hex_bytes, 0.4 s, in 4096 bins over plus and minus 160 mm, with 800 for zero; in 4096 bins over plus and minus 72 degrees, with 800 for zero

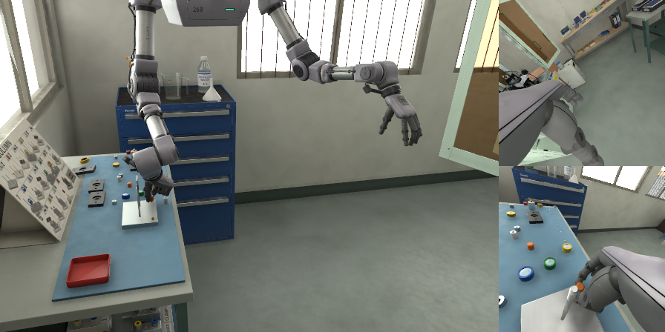R -318 662 1189, -33 94 10, 48 8 87, 2, tips 14 34 124, 21 57 125, 5 45 63, -12 43 56, -28 40 51. L 503 436 1246, 0 100 0, -49 0 87, 96, tips 15 12 123, 26 -105 124, 5 -106 125, -16 -106 122, -40 -102 103. Base. Camera 703, 1 41 91, 100 -3 0

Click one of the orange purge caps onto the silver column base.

7FB8017FE800804800FFF80180C7FF800800800800800800800800800800800800800800800800800800000800800800800800800800800800800800800800800800800800800
